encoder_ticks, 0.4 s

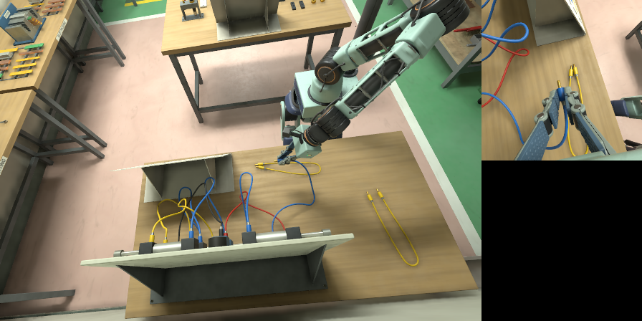R joints -48 37 -84 125 18 42 44, 347 -245 171, -10 -43 -90, -99 0 11, 13. Torso joints 368. Base. Camera 739 -357 967, -46 -6 -89, 9 99 -11
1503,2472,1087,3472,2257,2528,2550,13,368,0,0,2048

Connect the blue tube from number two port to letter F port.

1465,2443,1115,3432,2195,2525,2465,0,368,0,0,2048
